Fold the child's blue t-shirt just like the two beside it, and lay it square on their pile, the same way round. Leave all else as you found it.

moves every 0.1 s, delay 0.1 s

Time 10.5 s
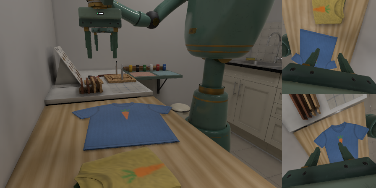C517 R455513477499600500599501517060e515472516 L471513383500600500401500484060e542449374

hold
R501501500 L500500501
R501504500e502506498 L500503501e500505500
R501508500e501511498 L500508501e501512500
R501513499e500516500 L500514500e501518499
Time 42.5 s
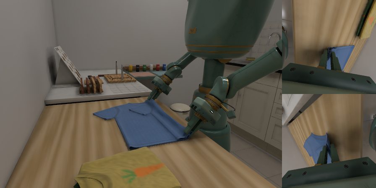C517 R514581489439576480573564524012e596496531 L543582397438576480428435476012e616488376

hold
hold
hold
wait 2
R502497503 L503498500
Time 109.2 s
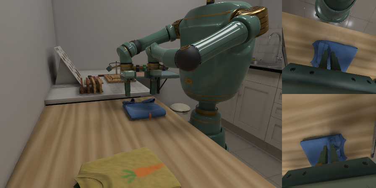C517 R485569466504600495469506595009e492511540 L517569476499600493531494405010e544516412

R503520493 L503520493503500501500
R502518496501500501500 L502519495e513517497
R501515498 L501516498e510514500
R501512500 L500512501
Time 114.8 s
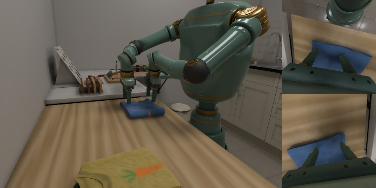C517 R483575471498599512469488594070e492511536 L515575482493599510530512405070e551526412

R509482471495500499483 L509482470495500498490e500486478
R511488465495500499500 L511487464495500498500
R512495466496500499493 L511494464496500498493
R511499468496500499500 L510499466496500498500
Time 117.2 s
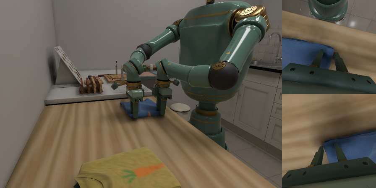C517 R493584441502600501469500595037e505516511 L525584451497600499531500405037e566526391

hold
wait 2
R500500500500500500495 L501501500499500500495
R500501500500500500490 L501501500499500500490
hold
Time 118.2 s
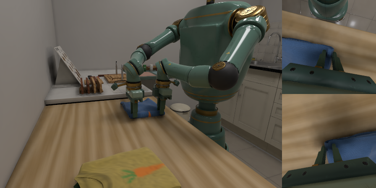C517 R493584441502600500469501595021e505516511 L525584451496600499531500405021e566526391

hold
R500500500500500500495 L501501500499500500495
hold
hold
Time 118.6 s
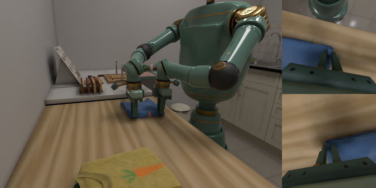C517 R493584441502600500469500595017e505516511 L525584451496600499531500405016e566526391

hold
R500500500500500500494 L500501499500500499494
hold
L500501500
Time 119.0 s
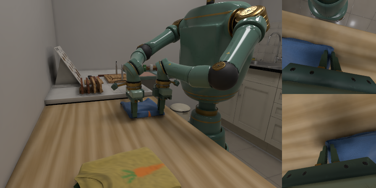C517 R493584441502600500469500595011e505516511 L525584451497600499531500405012e566526391

hold
R500500500500500501496 L501501500500500500496
hold
R500501501500500500500
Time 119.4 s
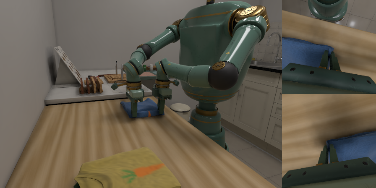C517 R493584441501600500469500595008e505516511 L525584451497600499531500405008e566526391

L500501500
hold
hold
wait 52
R500493501 L501494501
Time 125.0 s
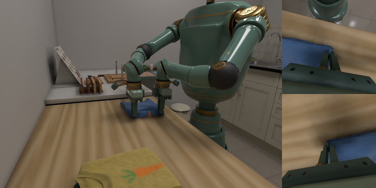C517 R493584441502600500469501595008e505516511 L525584451497600499531500405008e566526391

R500486503 L501487501
R499481503 L500482502
R499480503 L500479503e493491499
R499477503 L500476504
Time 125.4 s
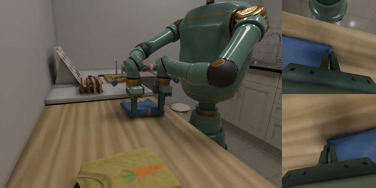C517 R493579441502600500469501595007e503514513 L525580452497600499531500405007e564524390

R500475503 L500475503
R500473503 L499472503
R499470503 L499470503
R499467503 L499468504
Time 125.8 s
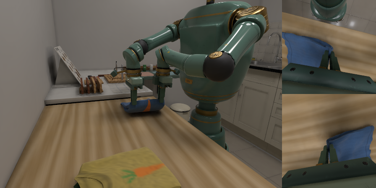C517 R493567443501600500469501595007e498508515 L525567453497600499531500405007e558515389

R499467504 L499468504
R498467505 L499467504e488477500
R497468506500501500500 L499467504500501500500e489477501
R497467506500502500500 L499467504500502500500e489474501
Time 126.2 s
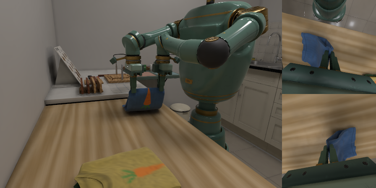C517 R492555444501600500469501595007e495502517 L524555454497600499531500405007e554507389

R497467506501502500500 L499468503e490473501
R497469505501502500500 L498469502500502500500e492475501
R496471504500503499500 L497471501500503499500e493476502
R496472503499503499500 L496473500499503499500e494477502
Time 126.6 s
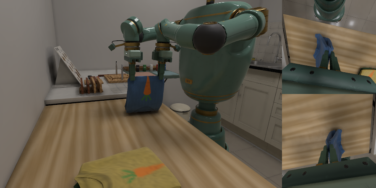C517 R490540447501600500472500596007e492491519 L523540455496600499527500404007e549494389

R496474503499504500500 L495475500498504499500
R496477502498504500500 L495477498498504500500
R495480502498505499500 L496479496498504500500
R495482502498505499500 L496481496497505499500
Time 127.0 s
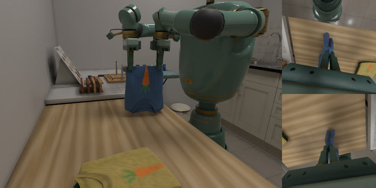C517 R488529448502600497478503597007e490484521 L521529455497600497522498402007e548484390

R495483501498505500500 L496484496497505499500
R495486501497504500500 L496486497497505500500
R496488501498504499500 L497489497498504500500
L498493498
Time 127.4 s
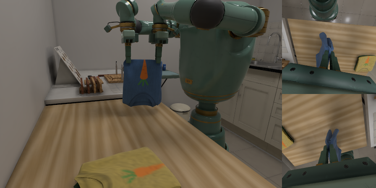C517 R486523448502600494484506598007e490481522 L519523453497600493516494401007e547479390

R500497500499501500500
L500500500
hold
hold
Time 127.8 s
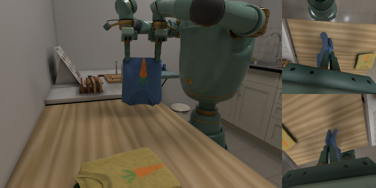C517 R486521448503600493486508599007e490481523 L519522453498600493514493401007e547478390

hold
hold
hold
hold
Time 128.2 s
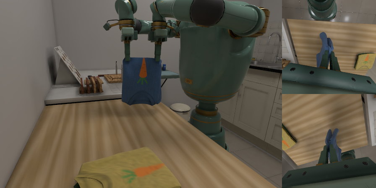C517 R486521448503600493486508599007e490481523 L519522453498600493514493401007e547478390

hold
hold
hold
hold
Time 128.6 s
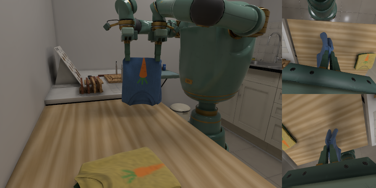C517 R486521448503600493486508599007e490481523 L519522453497600493514493401007e547478390

hold
hold
hold
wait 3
R498499501499502500500 L498498499498502500500e498501503
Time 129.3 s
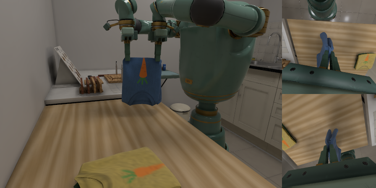C517 R486521448503600493486508599007e490481523 L519522453497600493514493401007e547478390

R495498502497505500500 L496498497497505500500
R493498503496507500500 L494498496496507499500
R492498503496507500500 L493498495496507499500
R491498503496508500500 L492498494495508500500
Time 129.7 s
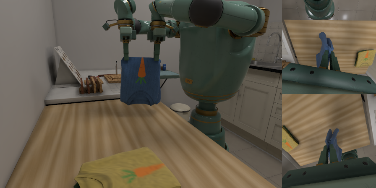C517 R483521449502599488493512599007e489481526 L517521451498599488506489401007e546477392

R491498504495509500500 L491498493495509501500
R491498505494510500500 L491497493494510501500
R491498505494510501500 L490497493494510501500
R490497505494511501500 L489497493494511501500e498493504
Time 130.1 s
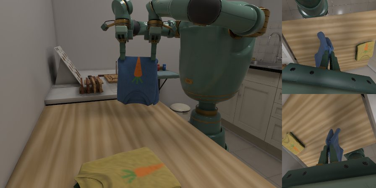C517 R479520451500598481507519598007e487483532 L513520448495598481493481402007e545476393

R490497504494512501500 L488497492494512501500e499494502
R490497504493512501500 L487497491493512501500
R490498505493512502500 L486497491493512502500
R489497505493513502500 L485497492493513503500e499497502
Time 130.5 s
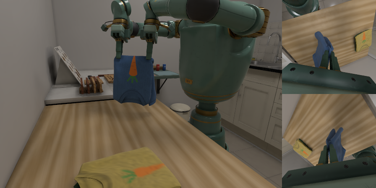C517 R475519452496596473521527594007e486484537 L508520445491596474479473406007e544475394

R490497505493513503500 L485498492493513503500e500499500
R490498505493513503500 L484498491493513503500e500500500
R490498504494513503500 L484498491493513503500e501502498
R490498504494514503500 L483498491493514504500e501507497
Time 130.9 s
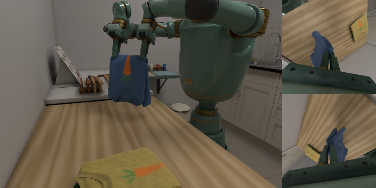C517 R470519454486593465537538585007e486486543 L501519441482593467462463415007e544475395

R490498504493514504500 L483499491494514504500
R491499505494514505500 L482499491494514505500
R492498504494514505500 L482498492494514505500e503515495
R492498504494514505500 L482498492494514505500e503513496
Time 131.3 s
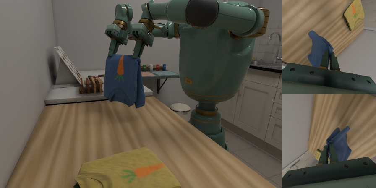C517 R465518456472587460553549570007e485487548 L492518436468588463447452430007e545481393

R492498504495513505500 L481497492495513506500e503517496
R492499503496513505500 L481498493495513506500
R493499502496513505500 L481498493495513506500
R494498502496512505500 L483498494496513506500
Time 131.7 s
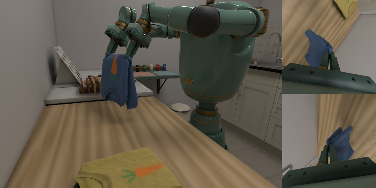C517 R462518457458582461561557554007e485488549 L484518433455582464438443446007e546489392

R494498503496512506500 L484498494496512506500
R495498502496511506500 L484498494496511506500
R496499501497511505500 L485499495497511505500
R496499501498510504500 L486499496498510505500
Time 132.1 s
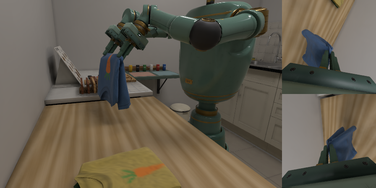C517 R459517458445576464564565540007e485488548 L477517430443576469435435461007e549497391

R496499501498509504500 L486499496498509505500
R497499501498508504500 L488500497498508505500
R498499501499507504500 L490500498499507504500
R499498500499504503500 L494499499499505502500
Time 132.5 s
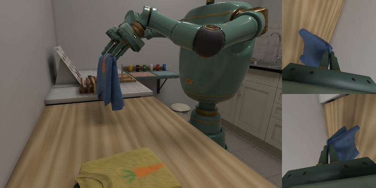C517 R457517458438572469565570530007e486488547 L472517429436572474434431470007e550500390

R500498500 L498500500500502501500
R501499501500501500500
L501499501
hold
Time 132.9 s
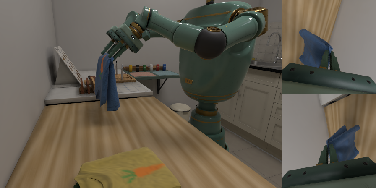C517 R457517458435570471565571527007e486488545 L470517428433571476435429473007e551501389

R500500500 L501499500
hold
hold
L502499501
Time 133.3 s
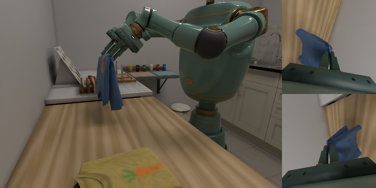C517 R457517458435570471565571527007e486488545 L470517428433571476435429473007e551501389

R501499500
L501499500
hold
hold
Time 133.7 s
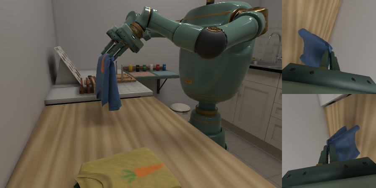C517 R457517458435570471565571527007e486488545 L470517428433571476435429473007e551501389

hold
B501503500
B502510501
B504520501
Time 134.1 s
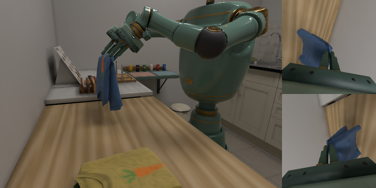C517 R457517458435570471565571527007e486488543 L470517428433571476435429473007e552501387

B506530502
B507539503
B508546503
B510553503
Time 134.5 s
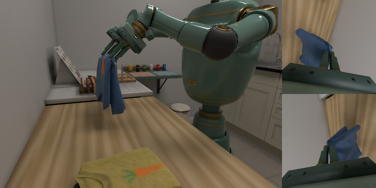C517 R460517442435570471565571527007e489488527 L474517413434571476435429473007e556501371

B511559504
B512565504
B513567504
B513568504
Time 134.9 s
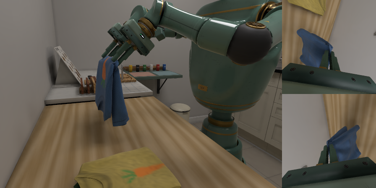C517 R466517415435570470564571528007e494488499 L480517385434571475435429472007e563501344

B513569504
B513568504
B512564505
B511561504
